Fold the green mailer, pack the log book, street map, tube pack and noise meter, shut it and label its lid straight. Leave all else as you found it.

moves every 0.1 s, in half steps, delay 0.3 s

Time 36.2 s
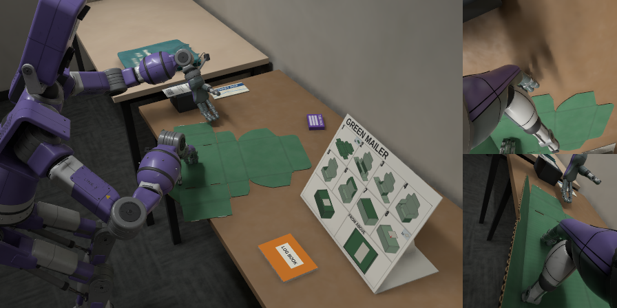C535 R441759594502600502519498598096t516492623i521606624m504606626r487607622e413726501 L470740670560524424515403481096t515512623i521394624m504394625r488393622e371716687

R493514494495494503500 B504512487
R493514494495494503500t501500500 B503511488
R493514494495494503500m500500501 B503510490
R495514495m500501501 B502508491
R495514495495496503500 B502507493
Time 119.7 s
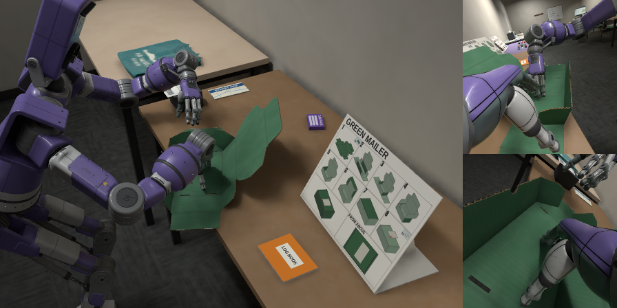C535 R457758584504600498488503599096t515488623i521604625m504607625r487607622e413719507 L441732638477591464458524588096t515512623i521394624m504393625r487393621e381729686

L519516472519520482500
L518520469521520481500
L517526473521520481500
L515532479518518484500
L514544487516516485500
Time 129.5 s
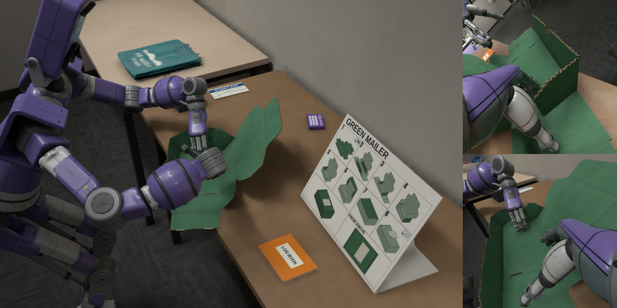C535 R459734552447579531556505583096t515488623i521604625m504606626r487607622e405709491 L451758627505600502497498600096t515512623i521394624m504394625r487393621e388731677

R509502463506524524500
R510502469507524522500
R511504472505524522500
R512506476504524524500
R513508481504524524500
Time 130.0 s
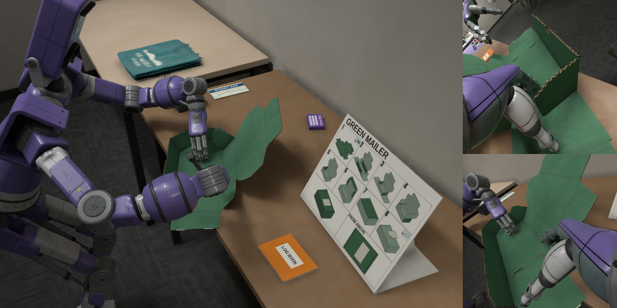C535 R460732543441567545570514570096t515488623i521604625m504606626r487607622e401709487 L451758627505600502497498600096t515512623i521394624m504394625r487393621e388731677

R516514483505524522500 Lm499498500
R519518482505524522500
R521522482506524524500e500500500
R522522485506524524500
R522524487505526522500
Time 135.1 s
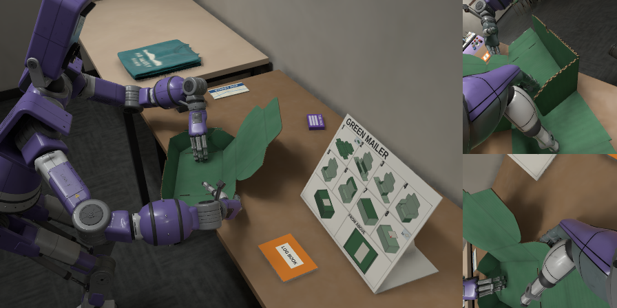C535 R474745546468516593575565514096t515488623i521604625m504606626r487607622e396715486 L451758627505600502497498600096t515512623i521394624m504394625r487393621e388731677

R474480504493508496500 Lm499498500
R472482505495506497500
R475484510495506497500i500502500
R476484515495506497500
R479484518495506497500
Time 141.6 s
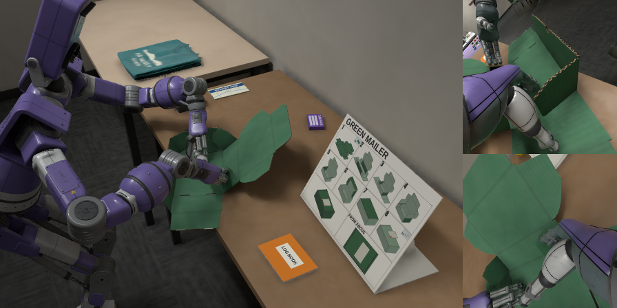C535 R465738576497536593579559480096t515488623i521604625m503607625r487607622e394709482 L451758627505600502497498600096t515512623i521394624m504394625r487393621e388731677

hold
hold
Re497516503
Re491534510
Re488546514 Lm499500501
Rm499500500e489548518
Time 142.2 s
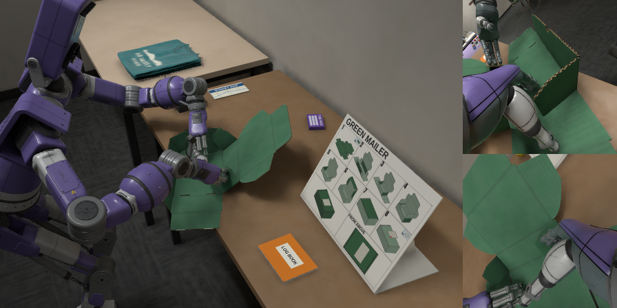C535 R465738576497536593578559480096t515488623i521604625m504607626r487607622e394709482 L451758627505600503497498600096t515512623i521394624m504393625r487393621e388731677

Re488552522
R502502500e487552526
Re488554530
Rm500500499e489556536 Lm499500501
R499500498e488546530 Lm499500502
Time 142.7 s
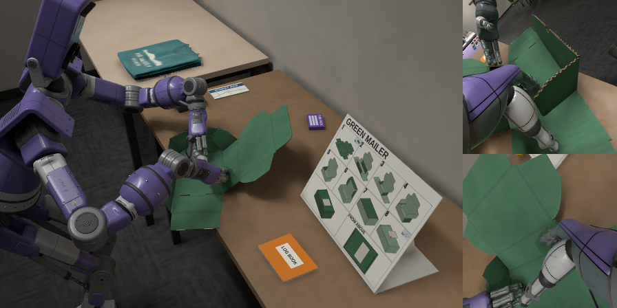C535 R465738576497536593579559480096t515488623i521604625m504607626r487607622e392720486 L451758627505600503497498600096t515512623i521394624m504393625r487393621e388731677

R495494488500496500500e489520510
R493490480500494500500e493494488
R491488471502492500500
R491490469502490500500i500502499m500500501
R493492469502490500500
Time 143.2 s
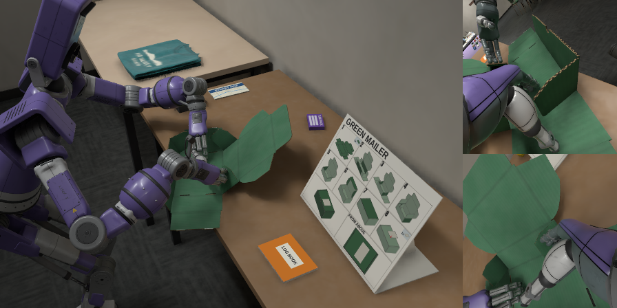C535 R464737574496536593579559481096t515488623i521604625m504606625r487607622e389731492 L451758627505600502497498600096t515512623i521394624m504394626r487393621e388731677

R493496471501492502500
R495498472503494503500i500503499
R496500474504494501500 Lm499499500
R497502470504494501500
R497504468504494501500
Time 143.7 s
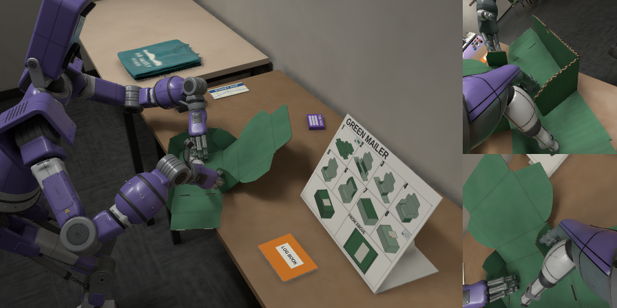C535 R462735567489534593579559487096t515488623i521602625m504607626r487607622e386728487 L451758627505600502497498600096t515512623i521394624m504394626r487393621e388731677

R499504469504492501500
R488506464503494495500
R465508448506498483500
R443510439509502473500
R431512444508502467500e380510477
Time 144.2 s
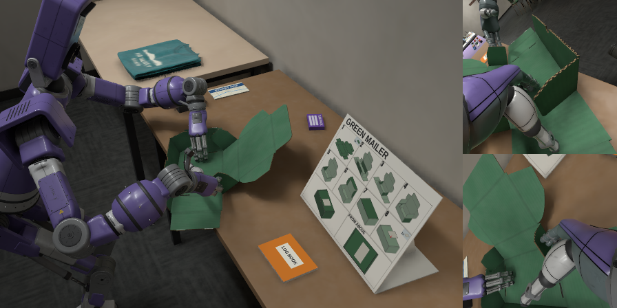C535 R460735559483531594580560495096t515488623i521605625m504606626r487607622e383726484 L451758627505600502497498600096t515512623i521394624m504393625r487393621e388731677

R425516455508502467500e374532502
R419522461508502467500
R415524467508504469500
R413526470510504469500
R413528478510502467500
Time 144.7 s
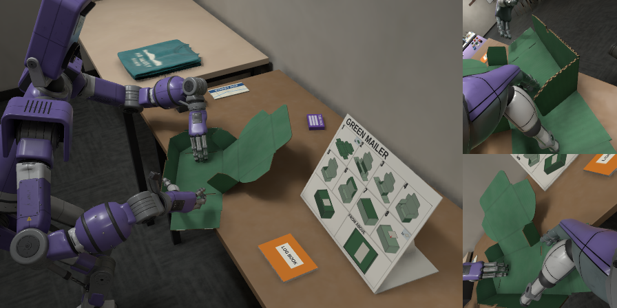C535 R444738545492528596593538496096t515488623i521605625m504606626r487607622e357728478 L451758627505600502497498600096t515512623i521394624m504393625r487393621e388731677

R417530488508502467500
R422530497508502467500
R425532504510500467500
R433532512510500469500
R446534520510500469500 Lm500500501
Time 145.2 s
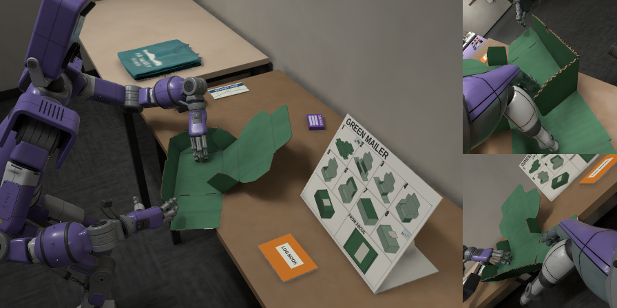C535 R422745539504522597599509494096t515488623i521605625m504606626r487607622e325739494 L451758627505600502497498600096t515512623i521394624m504394625r487393621e388731677

R467530535509502471500e474514562
R498526559506500477500e493508527
R514518561503500486500e505506505
R514510536e506504499
hold
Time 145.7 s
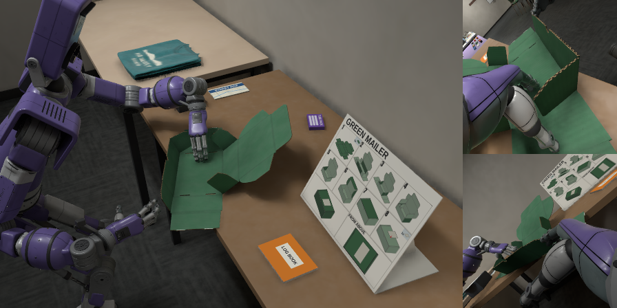C535 R409752545511513599598482492096t515488623i521605625m504606626r487607622e310745517 L451758627505600502497498600096t515512623i521394624m504393625r487393621e388731677

R502500500
Lm499500501
hold
hold
R509498504
R517496506
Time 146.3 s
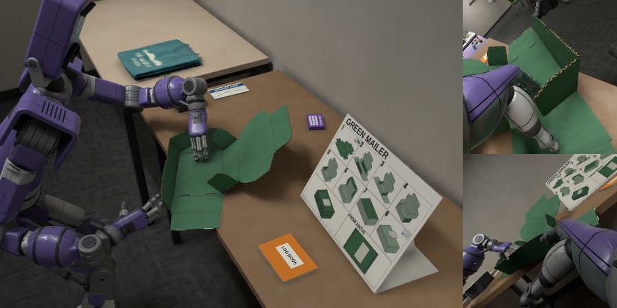C535 R411754551511511599597478492096t515488623i521605625m504606626r487607622e311746518 L451758627505600502497498600096t515512623i521394624m504393625r487393621e388731677

R523492506
R525490500500498500500
R525488498501496502500
R527490498
R526490502500498502500m501501499
R525490506500496502500
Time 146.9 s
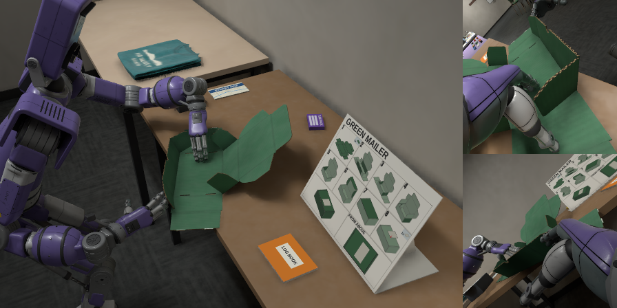C535 R415752552510511599597478492096t515488623i521605625m504606626r487607622e314747516 L451758627505600502497498600096t515512623i521394624m504394625r487393621e388731677

R526490511499496504500
R526490511501496504500
R521488514499496504500
R518488517499494504500i500502499
R518490521499494506500m500502500
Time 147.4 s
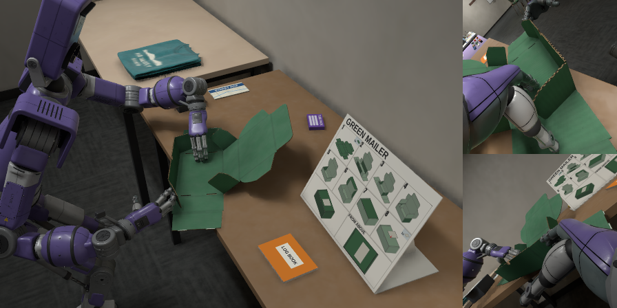C535 R421750553507511599598481496096t515488623i521605625m504606625r487607622e321749511 L451758627505600502497498600096t515512623i521394624m503393625r487393621e388731677

R516490520497494505500 Lm500501500
R513490522497496505500
R508492525495496505500i500503499 Lm501502501
R506494526495496505500
R506494526494494507500
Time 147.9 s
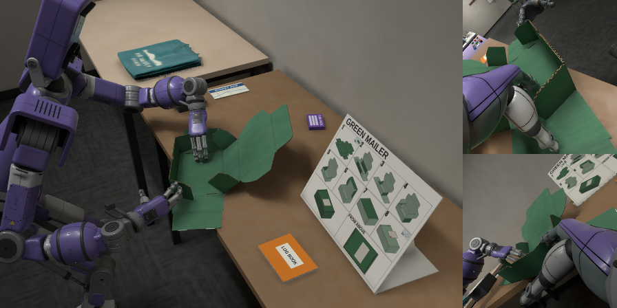C535 R426747557501512599599486501096t515488623i521603625m504606625r487607622e327749506 L451758627505600502497498600096t515512623i521394624m503393625r487393621e388731677

R501494529490492508500
R494494533488490507500
R489498534488490505500
R486502532490490506500m500499501
R483506527493492504500e511490482
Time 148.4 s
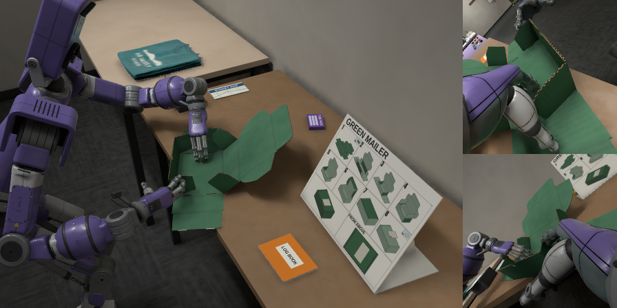C535 R427745564496518598599492506096t515488623i521605625m504608625r487607622e332747500 L452758627505600503497498600096t515512623i521394624m504393625r487393621e388731676

R482506522496492501500m500499500e505492487
R489504512i500501500e501496494 Lm500503501
Re500498500
Rm500499500 Lm500503502
Lm501503502
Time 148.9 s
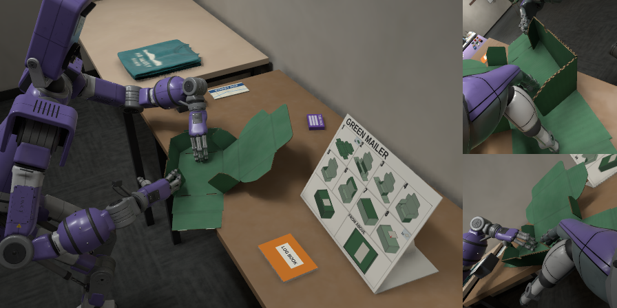C535 R422746572487525596599496514096t515488623i521605624m504607626r487607622e336744495 L452758627505600502497498600096t515512623i521394624m504393625r487393621e388731677

hold
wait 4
Rr500500499
hold
hold
hold
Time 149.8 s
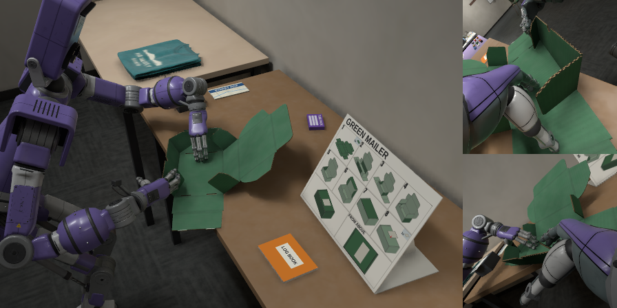C535 R422746572487525596599495515096t515488623i521606624m504606625r487607622e336744495 L452758626505600502497498600096t515512623i521394624m504393625r487393621e388731676

Rr500500501
Lm500504501
Rm499500501
hold
hold
Rm500499500
hold
hold
Rm500499500
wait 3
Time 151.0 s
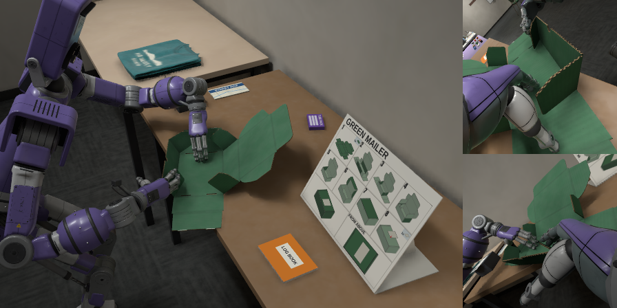C535 R422746572487525596599495515096t515488623i521606624m504606626r487607622e336744495 L451758626505600502497498600096t515512623i521394624m504394625r487393621e388731676

hold
hold
Lm501504501
Rm501499500
hold
hold
Lm501504502
Rm500500499
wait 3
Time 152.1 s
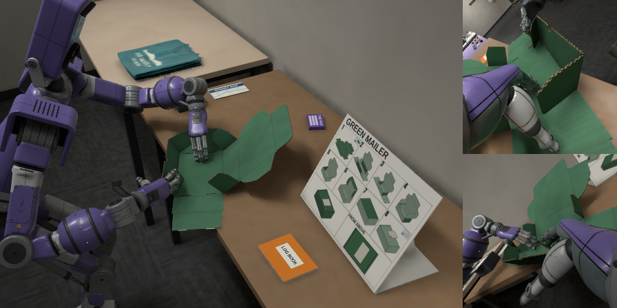C535 R422746572487525596599495515096t515488623i521606624m505606625r487607622e336744495 L452758626505600502497498600096t515512623i521394624m504393625r487393621e388731676

Rm499500501
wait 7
Rm501499500 Lm500504501
hold
hold
hold
hold
hold
Rm499500500
hold
Lm501504502
hold
hold
hold
hold
hold
hold
